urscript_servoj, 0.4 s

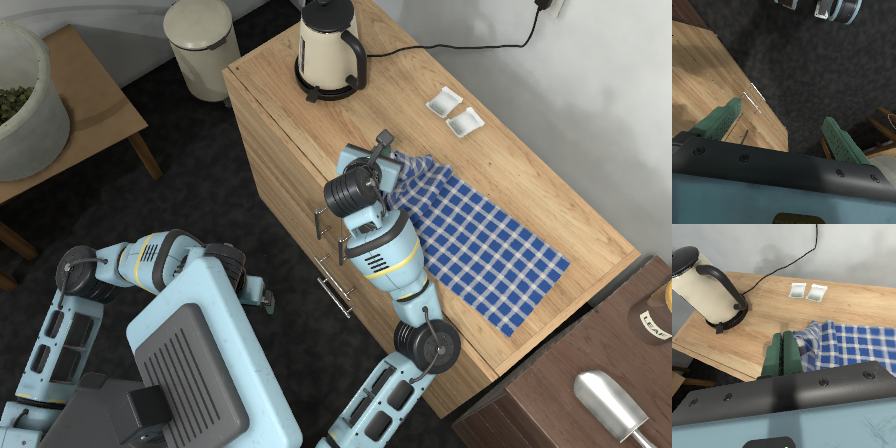R joints 135 37 -60 82 45 -90 -133, 740 -318 727, 78 -22 -58, -28 -96 0, 3. L joints 135 -3 -64 91 97 -115 97, 426 -70 608, 0 0 -100, 0 100 0, 110. Torso joints 205. Camera 121 -319 1767, 39 6 -92, 12 -99 -2
servoj([2.3585, 0.6534, -1.0527, 1.4269, 0.7800, -1.5743, -2.3194]) # right
rq_move(249) # right
servoj([2.3589, -0.0510, -1.1211, 1.5834, 1.6964, -2.0113, 1.6894]) # left
rq_move(0) # left
set_torso([0.205])

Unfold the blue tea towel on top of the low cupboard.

servoj([2.2849, 0.5127, -1.0974, 1.3525, 0.7134, -1.4627, -2.2856]) # right
rq_move(242) # right
